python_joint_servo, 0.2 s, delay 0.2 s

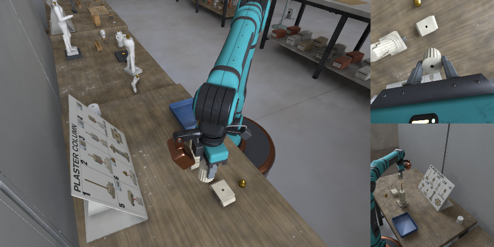R joints -24 0 99 0 81 53, 602 240 213, 0 0 -100, 48 88 0, 46. Camera 913 439 717, -54 -50 -68, -69 72 2
arm.servo_j([-0.416, -0.007, 1.726, 0.004, 1.422, 0.918])
arm.gripper.move(0.046)

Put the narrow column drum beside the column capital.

arm.servo_j([-0.420, 0.022, 1.841, 0.003, 1.273, 0.922])
arm.gripper.move(0.042)
